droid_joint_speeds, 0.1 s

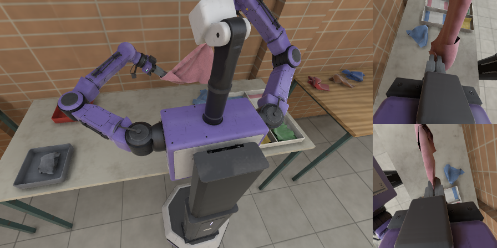R joints 119 40 110 88 -9 -137 36, 450 -133 1312, 13 32 -94, 97 -21 6, 6. L joints 101 57 93 100 -22 -79 -32, 500 103 1135, -3 -77 -64, -100 5 -3, 6. Torso joints 753. Base. Camera -306 190 1667, 63 -17 -76, -23 -97 3

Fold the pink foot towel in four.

[0.00, -0.01, 0.00, 0.00, 0.00, 0.00, 0.00, 0.94, 0.00, 0.01, 0.00, 0.00, 0.00, 0.00, -0.01, 0.98, 0.000, 0.000, 0.000, 0.00]
